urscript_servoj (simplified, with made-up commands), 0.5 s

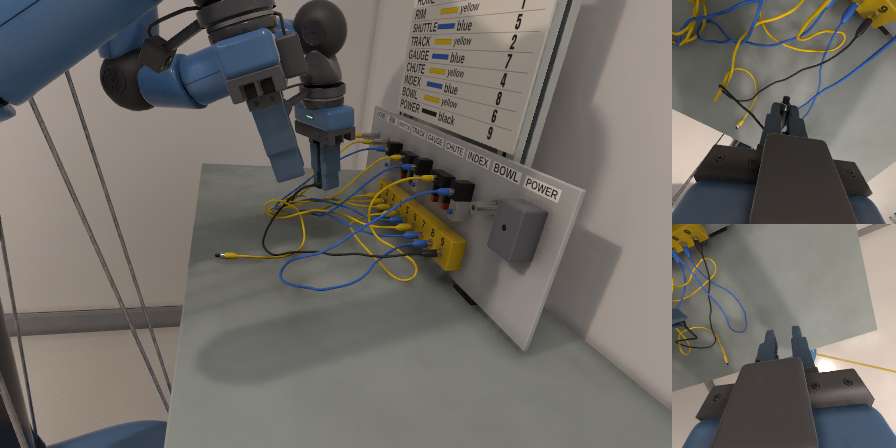R joints -32 -10 139 -10 -109 22, 372 -77 255, 38 4 -93, 9 -100 0, 23. L joints -15 -4 119 -9 -109 48, 418 161 172, 14 11 -98, 60 -80 0, 13. Torso joints 789. Base. Camera 405 -489 362, 5 92 -38, 99 -1 12
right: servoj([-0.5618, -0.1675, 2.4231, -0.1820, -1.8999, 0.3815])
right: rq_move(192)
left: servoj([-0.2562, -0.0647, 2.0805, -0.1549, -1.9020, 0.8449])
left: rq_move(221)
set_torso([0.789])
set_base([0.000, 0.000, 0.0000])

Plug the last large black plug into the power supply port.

right: servoj([-0.5626, -0.1678, 2.4235, -0.1819, -1.9000, 0.3821])
left: servoj([-0.4200, 0.1376, 1.8684, -0.1382, -1.8766, 0.7551])
left: rq_move(255)
set_base([0.000, 0.000, 0.0002])
